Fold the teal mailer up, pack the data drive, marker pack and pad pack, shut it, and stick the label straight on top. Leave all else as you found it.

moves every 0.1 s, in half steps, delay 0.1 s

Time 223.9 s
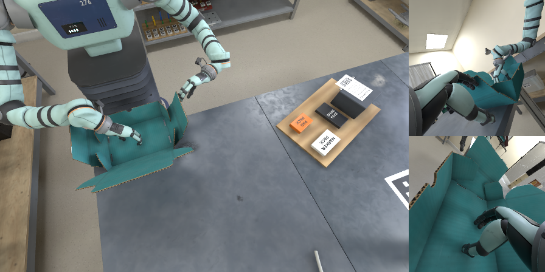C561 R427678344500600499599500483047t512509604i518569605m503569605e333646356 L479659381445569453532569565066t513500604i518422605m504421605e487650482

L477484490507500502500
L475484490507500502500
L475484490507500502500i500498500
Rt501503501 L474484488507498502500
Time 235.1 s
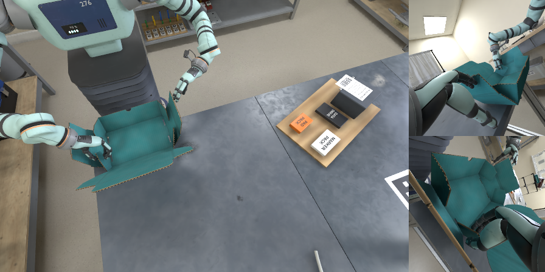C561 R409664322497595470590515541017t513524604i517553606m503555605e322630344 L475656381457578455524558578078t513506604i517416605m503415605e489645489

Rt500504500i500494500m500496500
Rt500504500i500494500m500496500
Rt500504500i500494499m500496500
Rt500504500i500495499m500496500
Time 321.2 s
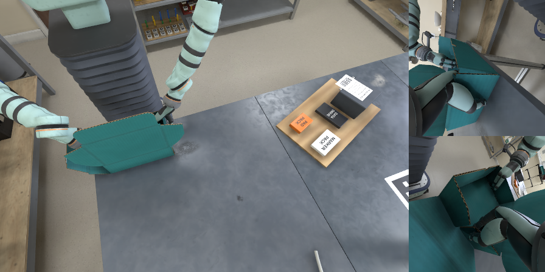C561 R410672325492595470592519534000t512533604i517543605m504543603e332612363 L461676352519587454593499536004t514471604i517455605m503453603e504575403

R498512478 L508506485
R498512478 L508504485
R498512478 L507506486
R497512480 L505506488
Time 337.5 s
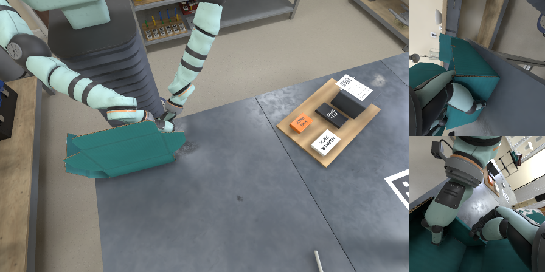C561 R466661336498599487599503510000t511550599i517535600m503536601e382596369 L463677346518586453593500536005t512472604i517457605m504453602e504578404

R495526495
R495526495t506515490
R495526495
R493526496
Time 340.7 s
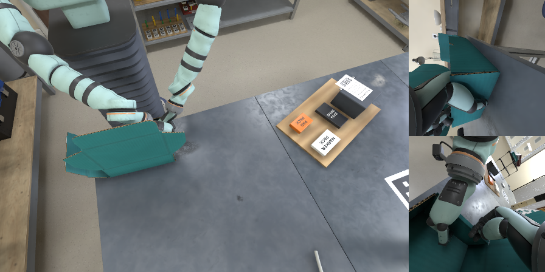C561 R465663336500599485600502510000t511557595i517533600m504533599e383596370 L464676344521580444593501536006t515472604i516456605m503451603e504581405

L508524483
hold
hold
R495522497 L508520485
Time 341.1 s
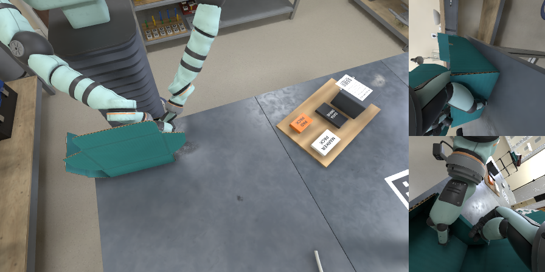C561 R465663336500599485600502510000t511557595i517533600m504534599e384596370 L464676344521581445593500536006t515472604i516456605m503451603e504581405

R495518497 L507518488
R497514497 L506514490
R497508497501500504500e494496493 L506512492
R495494497t505509494 L504510493
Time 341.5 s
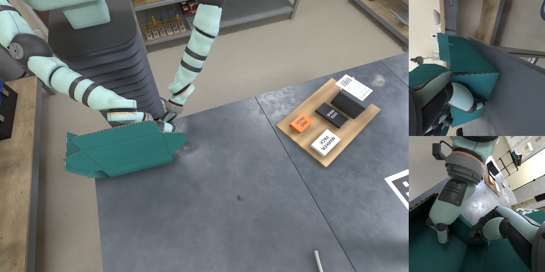C561 R465663336499599486600503509000t511557595i517533600m504533599e383597369 L464676344521581445593500536006t515472604i516456605m503451603e504580405

R493480498e477492475
R496470501
R495468503t505510493e481482474
R497480503
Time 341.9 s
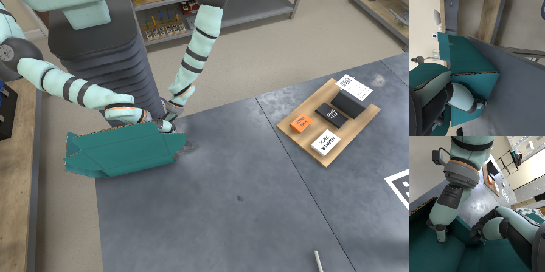C561 R464658336498599486599504509000t511556595i517534600m504534600e378595364 L464676344521581445593501536006t515472604i516455606m503451603e504580405

hold
hold
R500498500
hold
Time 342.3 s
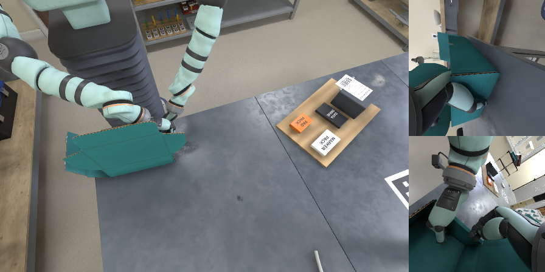C561 R464657336498599486599504509000t511556595i517534600m504534600e377594362 L464676344521581445593501536006t515472604i516455606m503451603e504580405

R485492500499500498500t504505498i499496498m500503502
R461478500500500492500t501478510i502518507m499520507
R444470501501498487500t499452511i502543507m497543508
R438468500501498487500t497439507i501547503m499553504
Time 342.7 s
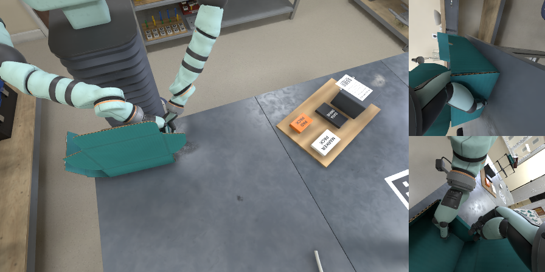C561 R459654336502599485600500510000t513553598i519541604m503540603e369595358 L464676344521581445593501536006t514472604i516455606m503451603e504580405

R435468499501500489500t498446503m499540500
R435470497501498489500t502468497i498520496m502520497e413500478
R434472495501498487500
R432474494501498487500i498507498
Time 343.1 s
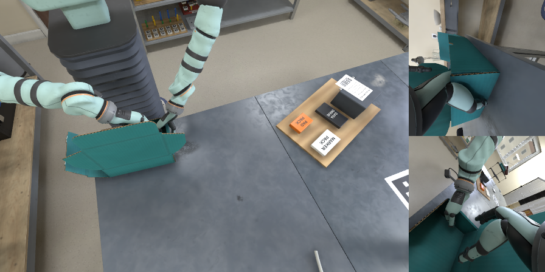C561 R445647336511598485599490511080t511493604i519584606m503588606e349597352 L464676344521581445593501536006t514472604i516455606m503451603e504580405

R428476493501498487500
R425478489500498485500
R422482486502498483500
R419484483502500483500
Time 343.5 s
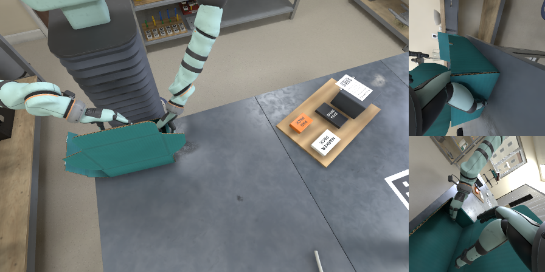C561 R429641334522596485597479512081t513489603i518589604m504589606e329597351 L464676344521581445593501536006t514472604i516455606m503451603e504580405

R416488479499500482500
R411492476500498477500
R408494473501496475500
R407494471499496473500
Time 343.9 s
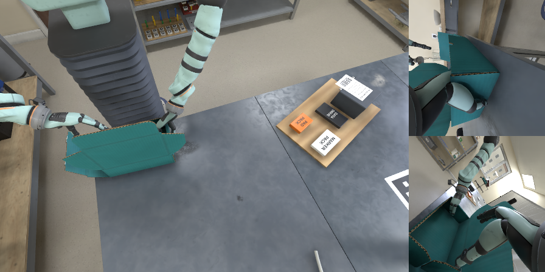C561 R410639329537592485593464513081t513489603i518589604m504589606e309596357 L464676344521581445593501536006t514472604i516455606m503451603e504580405

R414496472499498473500
R425500475499498473500
R436506476498498471500
R444516478498498471500
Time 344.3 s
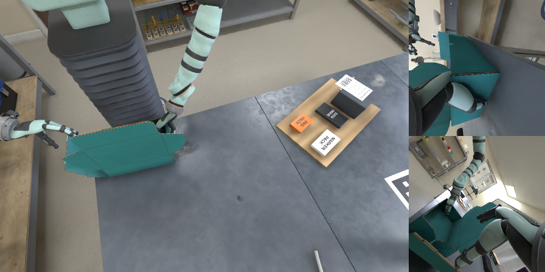C561 R392638323555582486583447515081t513489603i518589604m504589606e296602369 L464676344521581445593501536006t514472604i516455606m503451603e504580405

R452528482498498471500
R458538482498500471500e533554537
R465548485499500473500e550556530
R472554489500498475500e561548519
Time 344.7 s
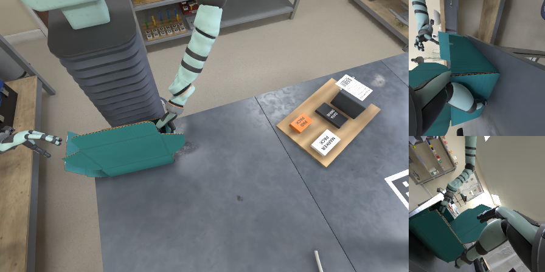C561 R382644319572568486569430517081t513489603i518589604m504589606e299613379 L464676344521581445593501536006t514472604i516455606m503451603e504580405

R481554493501498479500e564536506
R493554496500500484500
R502558499499500490500e559516490
R506562500e564512485
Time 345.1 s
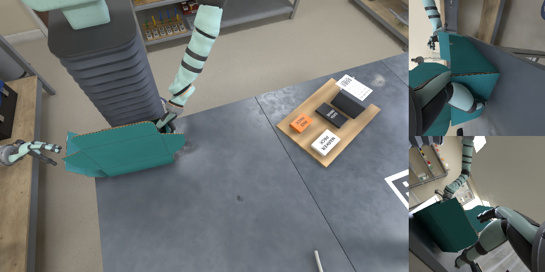C561 R378656318582556487557420518081t513489603i518589604m504589606e312621381 L464676344521581445593501536006t514472604i516455606m503451603e504580405

R509548502
R507522502
Rm500498500
Ri501498501m500497500
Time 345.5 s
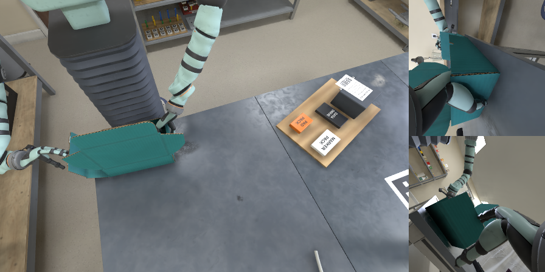C561 R379664318583554487556419518081t513489603i517590604m503592605e322623378 L464676344521581445593501536006t514472604i516455606m503451603e504580405

hold
R500502500m501496500
R498506499e510500497
R495508497i502498501
R493506498m500499501
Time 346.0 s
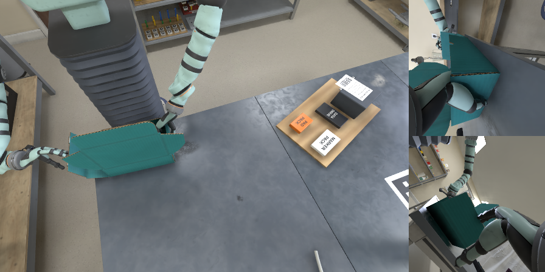C561 R378665318583555487556419518081t513489603i517590604m504589605e323622378 L464676344521581445593501536006t514472604i516455606m503451603e504580405

R500506500m500501500
R515504502i502496501
R524502506501500504500m500501500
R527500507i501495502
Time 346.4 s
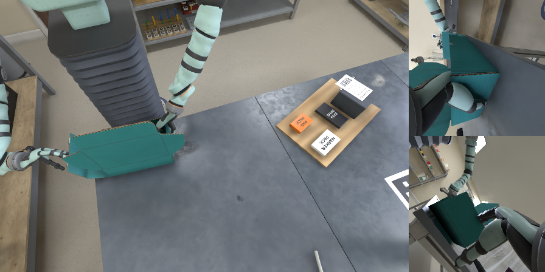C561 R378666318583555487556419518081t513489603i518591603m504589605e324622377 L464676344521581445593501536006t514472604i516455606m503451603e504580405

R526498505i501495502
R524494506i501494502
R524486506
R525482508i501494502
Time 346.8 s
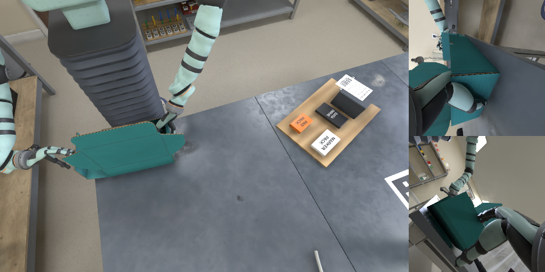C561 R383666319582556487557420518081t513489603i518590604m504590605e325624379 L464676344521581445593501536006t514472604i516455606m503451603e504580405

R527480507499500502500
R529482507
R529484509i500497501
R532488510
